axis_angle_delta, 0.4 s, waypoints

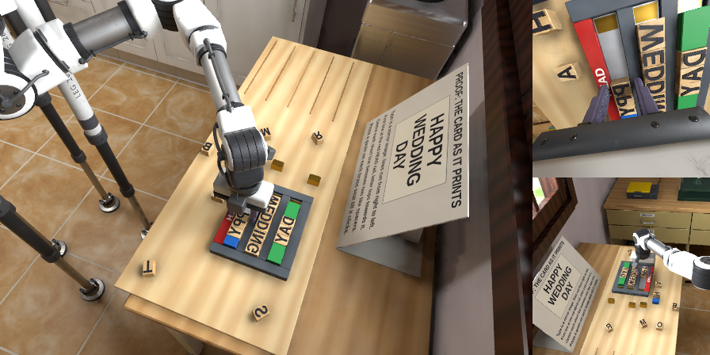R 684 161 50, 0 1 -100, 96 28 0, 40. Base. Camera 897 -122 710, -28 49 -82, 81 58 7

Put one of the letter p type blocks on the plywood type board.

position: 0.0 0.0 -0.7; rotation: 0.34 0.12 -0.93 0.5
base: 0.0 0.0 0.0
